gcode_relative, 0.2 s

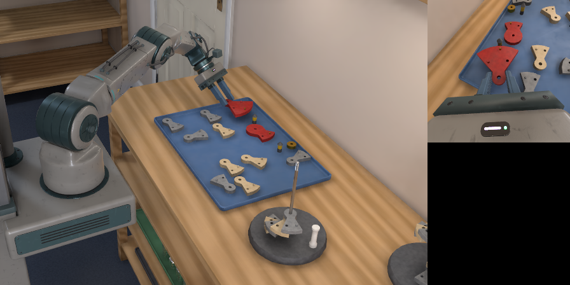R 666 331 48, 34 -62 -71, -88 -48 0, 31. Base. Camera -186 -1152 1024, 40 73 -56, 89 -46 3

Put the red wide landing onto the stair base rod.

G91 G1 X-1.6 Y-10.1 Z29.2 A0.0 B0.0 C0.0 S20.7
